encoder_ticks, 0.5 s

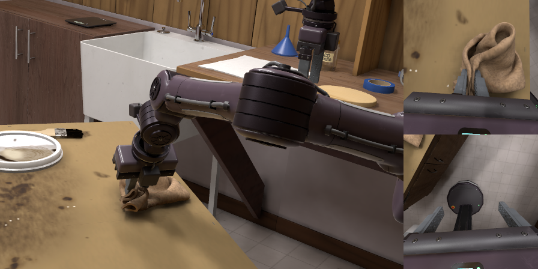R joints 153 31 -110 115 -84 54 167, 359 -109 1166, 0 0 -100, 0 -100 0, 110. L joints 112 43 -120 94 -44 11 100, 613 147 948, 35 -35 -87, -71 -71 0, 13. Torso joints 685. Camera 105 1173 1492, 33 -88 -34, -92 -38 11
3791,2402,802,3353,1094,2666,3949,110,3320,2541,684,3117,1550,2171,3189,13,685

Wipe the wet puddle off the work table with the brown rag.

3792,2401,802,3353,1094,2666,3949,110,3300,2490,698,3064,1553,2181,3199,7,684
